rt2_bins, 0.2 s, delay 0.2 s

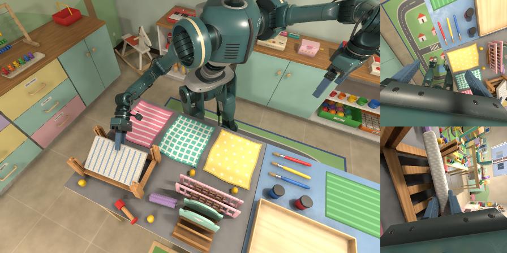R 123 -607 113, 70 -51 -50, 32 -40 86, 23. L 478 45 429, 0 0 -100, 0 -100 0, 110. Base. Camera 620 -605 846, -48 35 -81, 55 84 4

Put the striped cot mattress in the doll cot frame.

0 130 126 126 128 128 128 255 128 128 128 128 128 128 0 128 128 128
